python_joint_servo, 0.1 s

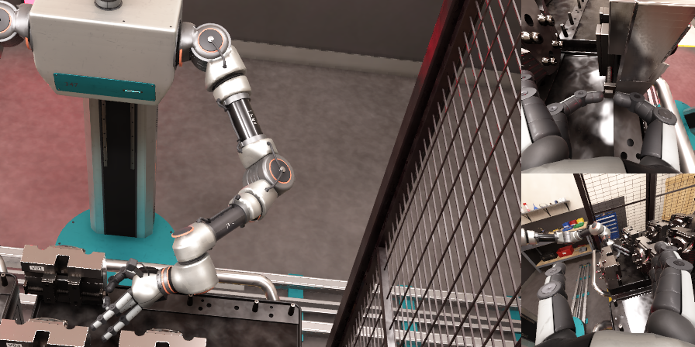R joints 46 37 -6 90 119 -82 52, 644 -248 283, 13 99 -7, 98 -14 -15, 126, tips 0 -75 145, 23 74 147, 0 74 147, -23 74 147. L joints 58 32 -53 81 110 -65 29, 671 89 64, 1 -87 -49, -100 1 -4, 12, tips 0 16 129, 23 -101 131, 0 -14 130, -23 -101 131. Torso joints 705. Camera 1670 299 1549, -69 6 -72, -3 99 12
right.servo_j([0.801, 0.642, -0.112, 1.576, 2.073, -1.431, 0.913])
right.gripper.move(0.126)
right.move_thumb(0.000, -0.075, 0.145)
right.move_index(0.023, 0.074, 0.147)
right.move_middle(0.000, 0.074, 0.147)
right.move_ring(-0.023, 0.074, 0.147)
left.servo_j([1.012, 0.564, -0.928, 1.416, 1.922, -1.142, 0.500])
left.gripper.move(0.012)
left.move_thumb(0.000, 0.016, 0.129)
left.move_index(0.023, -0.101, 0.131)
left.move_middle(0.000, -0.014, 0.130)
left.move_ring(-0.023, -0.101, 0.131)
torso.move(0.705)

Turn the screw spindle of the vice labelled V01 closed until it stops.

right.servo_j([0.800, 0.642, -0.112, 1.575, 2.073, -1.432, 0.912])
left.servo_j([0.971, 0.601, -0.925, 1.512, 1.856, -1.039, 0.418])
left.gripper.move(0.000)
left.move_thumb(0.000, 0.012, 0.127)
left.move_index(0.023, -0.096, 0.135)
left.move_middle(0.000, -0.008, 0.128)
left.move_ring(-0.023, -0.099, 0.133)
